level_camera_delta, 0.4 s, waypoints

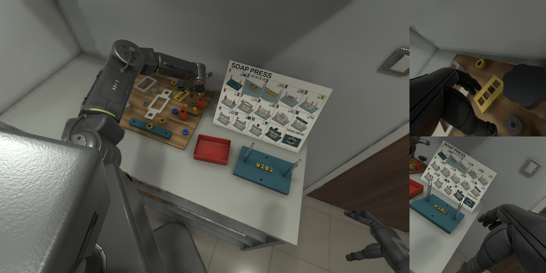R 375 502 53, -21 96 19, 31 -12 94, 81, tips 13 -10 103, 18 89 104, 3 90 105, -11 90 102, -24 88 86. L -64 676 708, 0 100 -1, 68 0 -73, 58, tips 13 -4 105, 20 -75 106, 5 -75 105, -8 -33 55, -18 -33 50. Base. Camera 753, 3 83 55, 100 -4 0

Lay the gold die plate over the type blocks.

R500500499500500500500t500500500 L470537532501479500501t500500500i500500500m500499500r500500500l500500500 B500500500
